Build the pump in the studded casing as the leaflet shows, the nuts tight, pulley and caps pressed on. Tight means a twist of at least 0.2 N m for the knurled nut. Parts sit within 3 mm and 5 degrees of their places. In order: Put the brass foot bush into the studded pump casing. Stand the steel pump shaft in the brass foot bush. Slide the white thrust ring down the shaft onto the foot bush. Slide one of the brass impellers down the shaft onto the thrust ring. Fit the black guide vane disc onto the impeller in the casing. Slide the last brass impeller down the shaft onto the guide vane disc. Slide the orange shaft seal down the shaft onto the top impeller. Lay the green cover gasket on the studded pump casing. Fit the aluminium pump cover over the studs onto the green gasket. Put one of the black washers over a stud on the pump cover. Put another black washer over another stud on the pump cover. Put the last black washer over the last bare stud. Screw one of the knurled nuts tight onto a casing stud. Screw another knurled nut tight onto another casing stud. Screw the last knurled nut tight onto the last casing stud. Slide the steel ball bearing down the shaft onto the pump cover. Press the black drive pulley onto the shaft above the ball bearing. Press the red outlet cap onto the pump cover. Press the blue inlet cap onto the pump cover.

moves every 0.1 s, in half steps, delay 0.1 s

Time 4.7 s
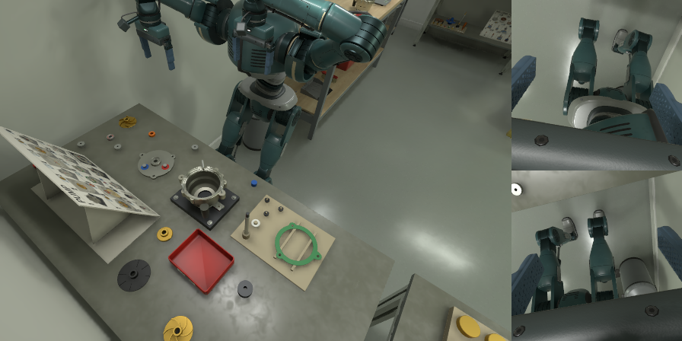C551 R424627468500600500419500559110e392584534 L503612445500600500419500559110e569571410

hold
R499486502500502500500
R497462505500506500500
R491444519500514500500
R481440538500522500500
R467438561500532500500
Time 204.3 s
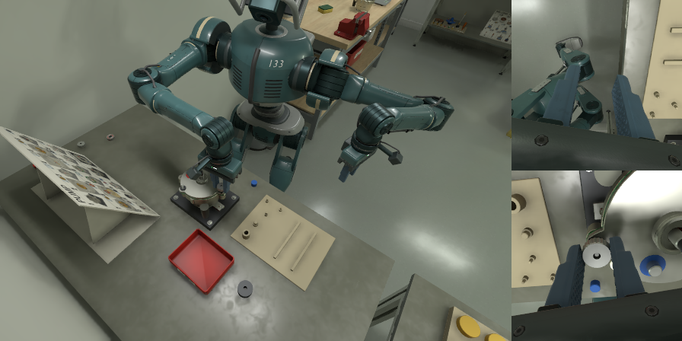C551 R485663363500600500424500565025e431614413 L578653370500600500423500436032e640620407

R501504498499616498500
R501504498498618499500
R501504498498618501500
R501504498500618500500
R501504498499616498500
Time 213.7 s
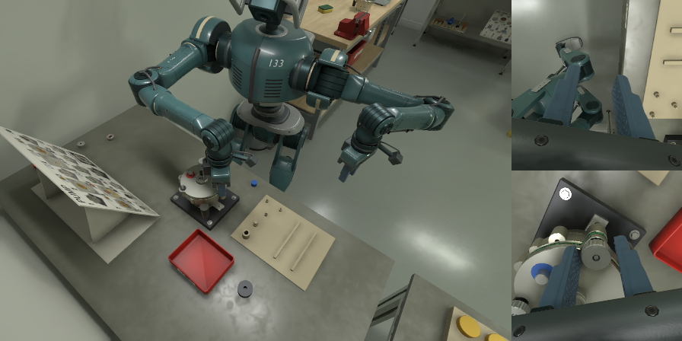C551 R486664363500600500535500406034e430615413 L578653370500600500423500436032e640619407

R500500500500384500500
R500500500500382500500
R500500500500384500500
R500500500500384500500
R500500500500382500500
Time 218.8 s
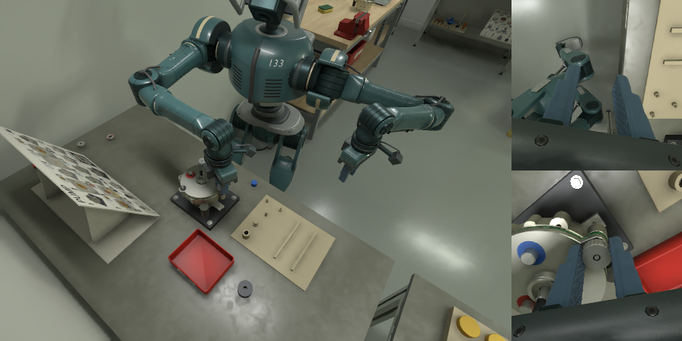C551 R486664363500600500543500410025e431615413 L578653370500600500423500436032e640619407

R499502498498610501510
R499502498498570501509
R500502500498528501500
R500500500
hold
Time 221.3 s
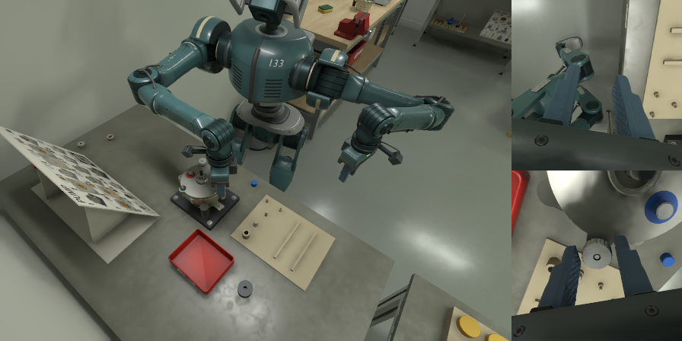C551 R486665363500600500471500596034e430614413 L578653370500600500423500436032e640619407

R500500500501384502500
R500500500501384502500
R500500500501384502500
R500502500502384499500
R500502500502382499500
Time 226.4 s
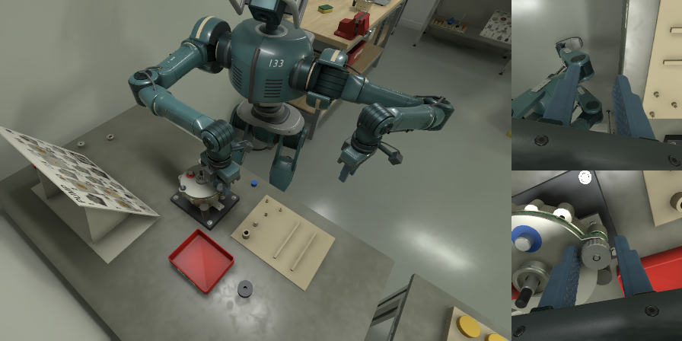C551 R485665363499600500579501438034e430615413 L578653370500600500423500436032e640619407

R500498500500380500500
R500500500500382500500
R500500500500380500500
R500500500500380500500
R500500500500382500500
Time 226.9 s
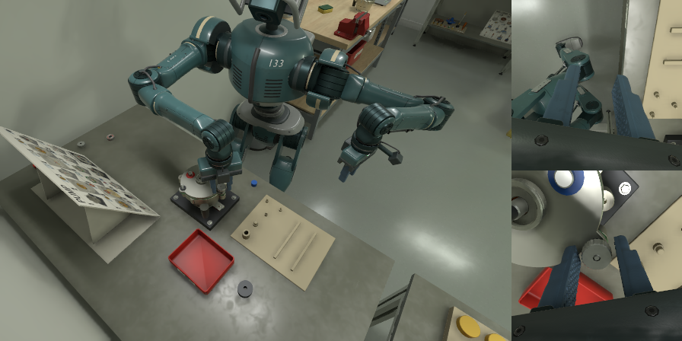C551 R486665363500600500591500541034e430615413 L578653370500600500423500436032e640619407

R500500500500380500500
R500500500500382500500
R500500500501380502500
R500500500501380502500
R500500500500380500500
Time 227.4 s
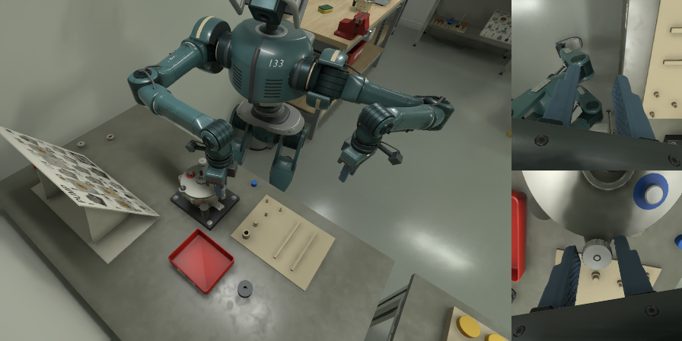C551 R486665363500600500508500600034e430614413 L578653370500600500423500436032e640619407

R500502500500380500500
R500502500500382500500
R500500500501382502500
R500500500501382502500
R500500500501380502500
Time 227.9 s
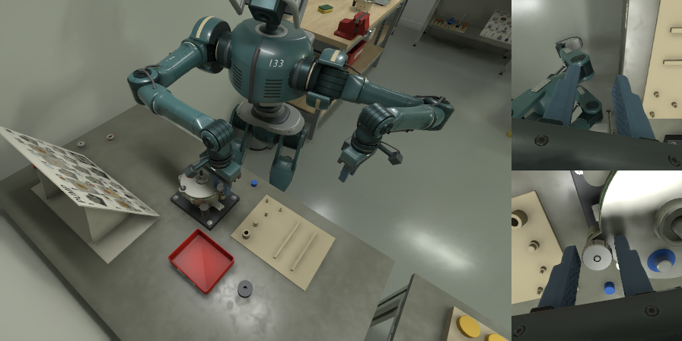C551 R486665363500600499410500544034e430614413 L578653370500600500423500436032e640619407

R500500500502388499466
R500500500502428499500
R500500500500472500500
hold
hold
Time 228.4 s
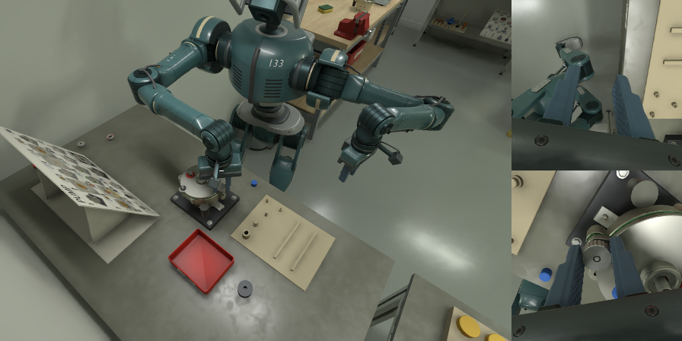C551 R486665363500600500402500481026e430614413 L578653370500600500423500436032e640619407

hold
R500500500500548500500
R500500500500596500500
R500500500500618500500
R500500500500618500500
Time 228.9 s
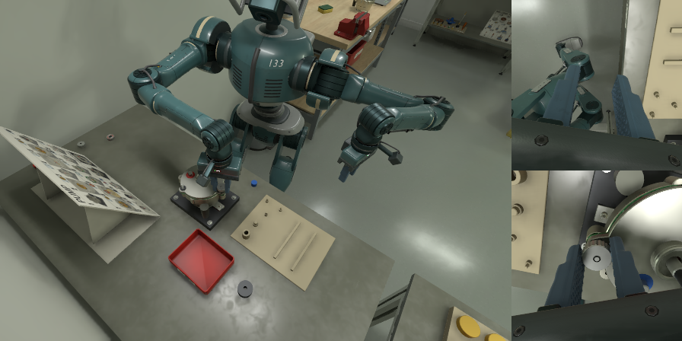C551 R486665363500600500403500525026e430614413 L578653370500600500423500436032e640619407

R500500500500620500500
R500500500500620500500
R500500500500620500500
R500500500500620500500
R502500499500620500500
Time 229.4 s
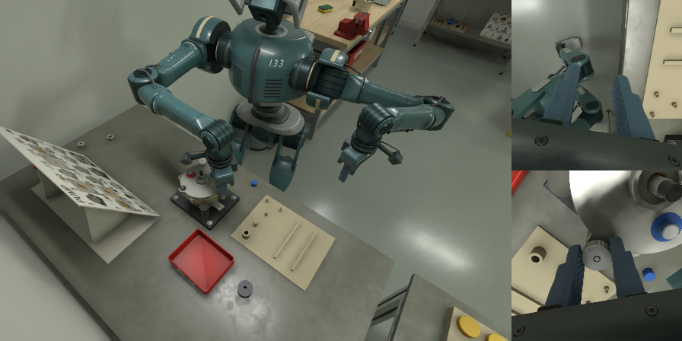C551 R485665363500600500486500599026e430614413 L578653370500600500423500436032e640619407

R502500499498620501500e498506501
R502500499498618499500
R502500499498618499500
R501500498498620499500
R501500498500620500500
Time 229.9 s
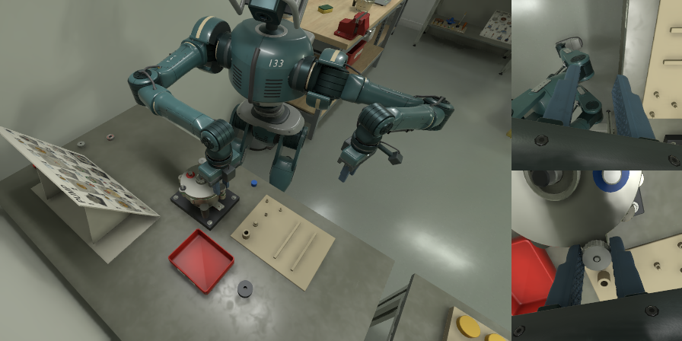C551 R485665363500600500574500567026e430615413 L578653370500600500423500436032e640619407

R501500498500618500500
R499500498498620501500
R499500498498618501500
R499500498498620501500
R499500498500620500500
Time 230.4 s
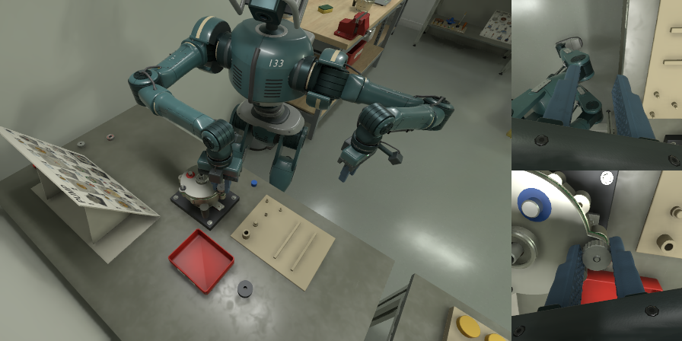C551 R486665363500600500594500467026e430615413 L578653370500600500423500436032e640619407

R499500498500622500500
R500500500500620500500
R500500500498614501500
R500500500498588501500
R500500500500474500500
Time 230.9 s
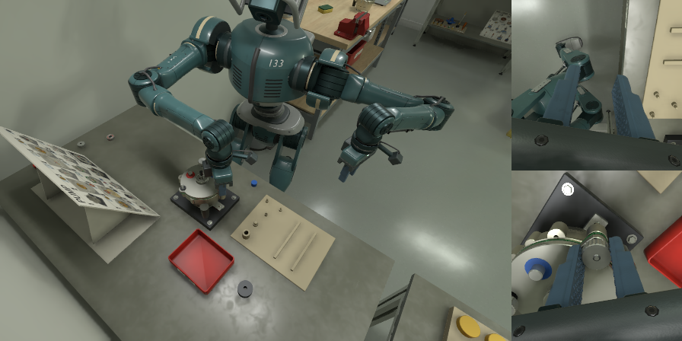C551 R486665363499600500514500401025e430615413 L578653370500600500423500436032e640619407

hold
hold
hold
hold
R500500500500510500500
R500500500500520500500
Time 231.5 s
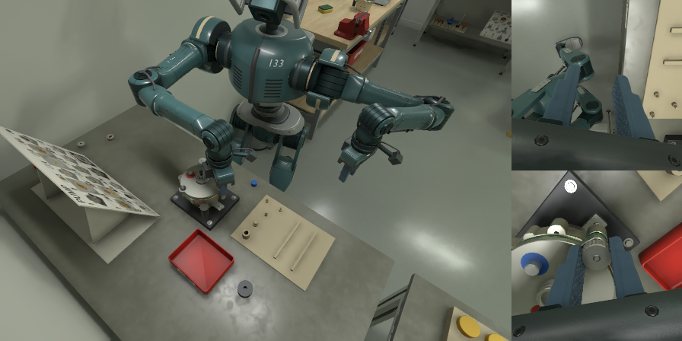C551 R486665363500600500537500407025e430615413 L578653370500600500423500436032e640619407

R500500500500526500500
R500500500500528500500
hold
R500500500500508500500
hold
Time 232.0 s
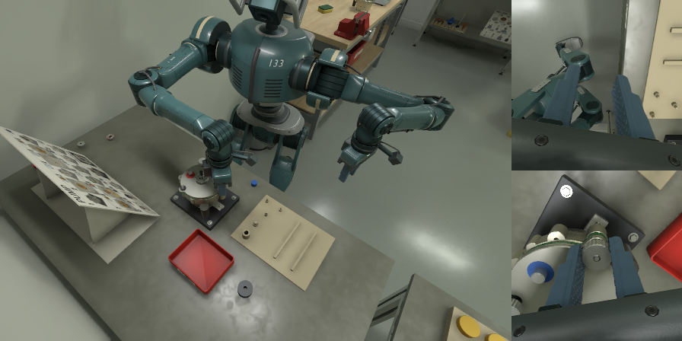C551 R486665363500600500521500402025e430615413 L578653370500600500423500436032e640619407

hold
hold
R500500500500502500513
hold
hold
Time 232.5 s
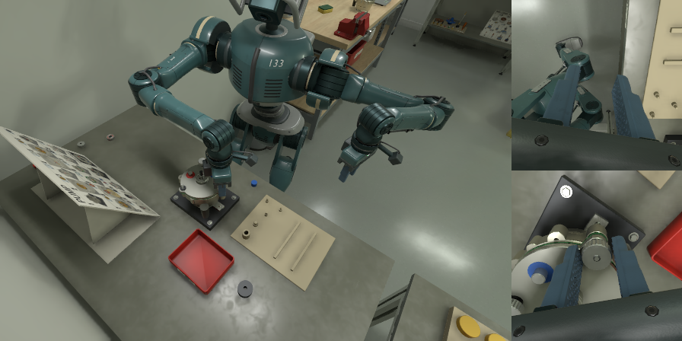C551 R486665363499600500520500402038e430615413 L578653370500600500423500436032e640619407

hold
hold
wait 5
R502472499500502500503
R498444501500504500500
R488436507500508500500
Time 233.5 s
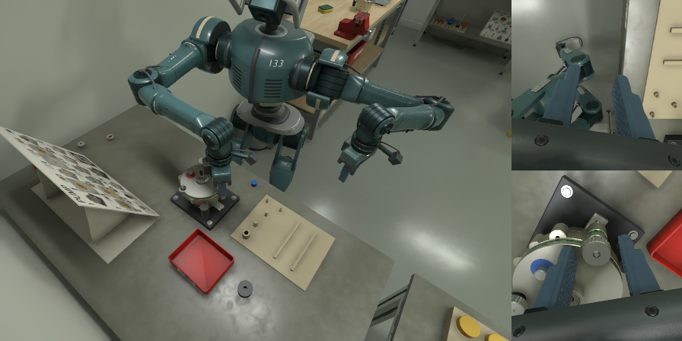C551 R486659363499600500518500402041e431612413 L578653370500600500423500436032e640619407

R469450517502512499500
R438468531502520499500
R410484543500526500500
R390492554500534500500
R385494558500538500500
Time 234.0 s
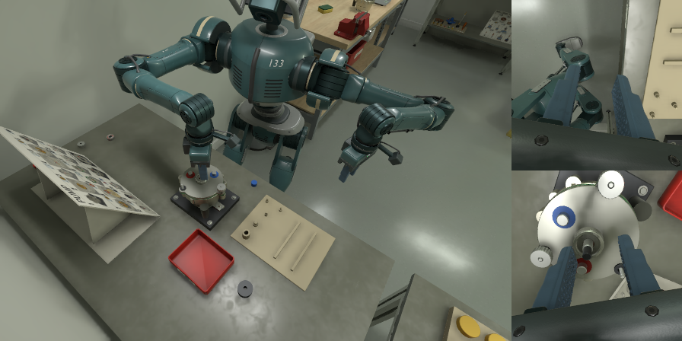C551 R468652372500600500498500400041e415609423 L578653370500600500423500436032e640619407

R383494558502544499500
R385494558502546499500
R383494558502550499500
R382494561500552500500
R382494561501554502500
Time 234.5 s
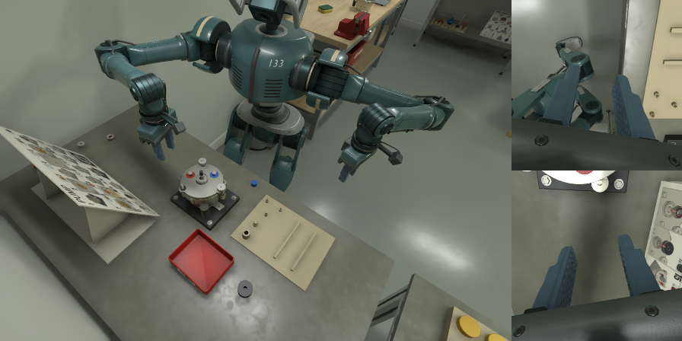C551 R437650387500600500456500410041e395611447 L578653370500600500423500436032e640619407

R385494558502554501500
R383494558502554499500
R383494558500556500500
R383494558500556500500
R383494558501556502500
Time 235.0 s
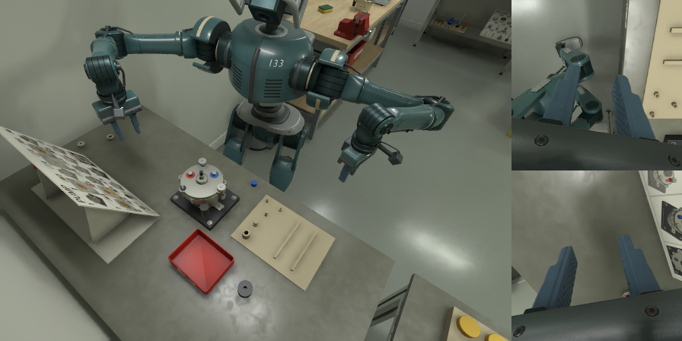C551 R406648402501600500418501442041e387612472 L578653370500600500423500436032e640619407

R383494558502552501500
R385494558501550502500
R385494558500550500500
R384494560500548500500
R384494560501546502500
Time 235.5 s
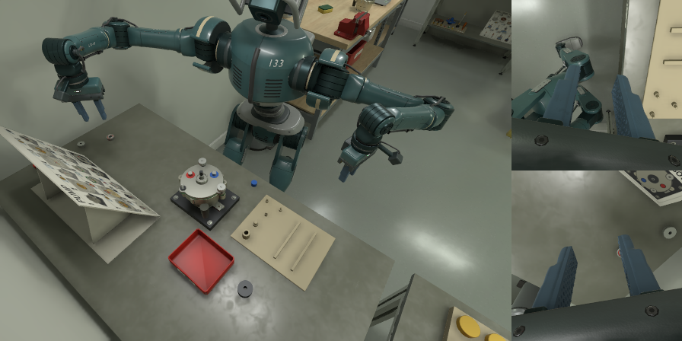C551 R376647417501600500401501485041e387612488 L578653370500600500423500436032e640619407

R384494560501542502500e502494524
R383494558501538502500e501492512
R386494555501532502500e500494500
R409496545501524502500e500494494
R434496532501516502500
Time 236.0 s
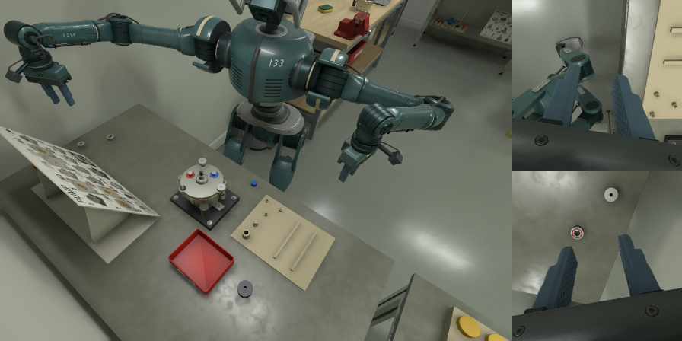C551 R347645432501600500402501518041e387611491 L578654370500600500423500436032e640619407

R465496516
hold
hold
R500500500500500500500
hold
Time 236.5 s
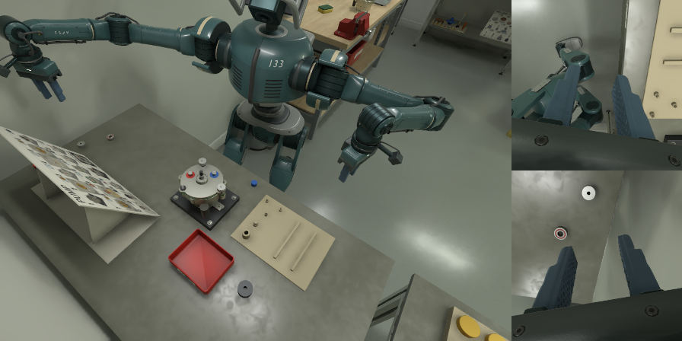C551 R342645434500600500402500520041e387611490 L578653370500600500423500436032e640620407

hold
R499482498500486500500
R501470498500470500500
R503490495500456500500
R502526493500444500500
